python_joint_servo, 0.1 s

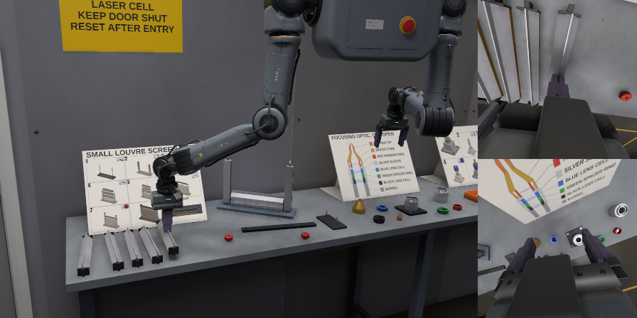R joints -18 -6 19 120 -22 -84 6, 365 -322 267, 28 -5 -96, -6 -100 4, 94. L joints -7 1 67 71 -15 -68 -45, 136 584 59, -1 2 -100, 15 -99 -2, 1. Torso joints 741. Base. Camera -1164 620 643, 95 -20 -26, -20 -98 2
right.servo_j([-0.315, -0.113, 0.326, 2.090, -0.384, -1.466, 0.102])
right.gripper.move(0.094)
left.servo_j([-0.118, 0.021, 1.176, 1.232, -0.260, -1.184, -0.780])
left.gripper.move(0.001)
torso.move(0.741)
base.move(0.000, 0.000, 0.000)

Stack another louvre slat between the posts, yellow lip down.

left.servo_j([-0.193, -0.049, 1.097, 1.467, -0.258, -1.292, -0.768])
left.gripper.move(0.000)
